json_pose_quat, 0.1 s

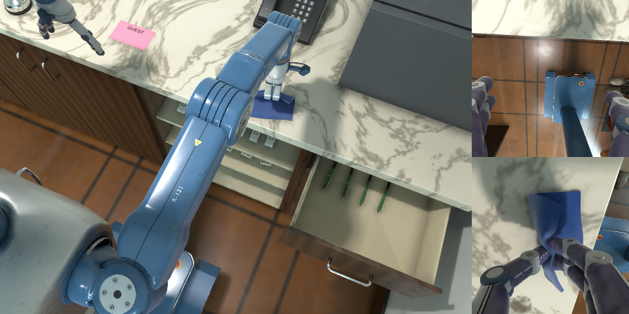R 700 -261 271, -5 -2 -100, -97 -22 5, 0, tips 0 -10 146, 12 5 147, -12 5 147. L 548 225 421, 0 0 -100, 0 -100 0, 126, tips 0 75 145, 12 -74 147, -12 -74 147. Camera 108 -401 1208, 36 15 -92, 40 -92 0
{"right": {"position": [0.700, -0.261, 0.271], "rotation": [0.022, 0.780, -0.625, -0.013], "gripper": 0.000, "thumb": [0.000, -0.010, 0.146], "index": [0.012, 0.005, 0.147], "middle": [-0.012, 0.005, 0.147]}, "left": {"position": [0.548, 0.225, 0.421], "rotation": [0.000, 1.000, 0.000, -0.002], "gripper": 0.126, "thumb": [0.000, 0.075, 0.145], "index": [0.012, -0.074, 0.147], "middle": [-0.012, -0.074, 0.147]}}

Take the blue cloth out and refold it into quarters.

{"right": {"position": [0.691, -0.263, 0.275], "rotation": [-0.006, 0.775, -0.632, 0.011], "thumb": [0.000, 0.001, 0.141], "index": [0.012, -0.004, 0.143], "middle": [-0.012, -0.004, 0.143]}, "left": {"position": [0.546, 0.225, 0.422], "rotation": [0.000, 1.000, 0.000, -0.001]}}
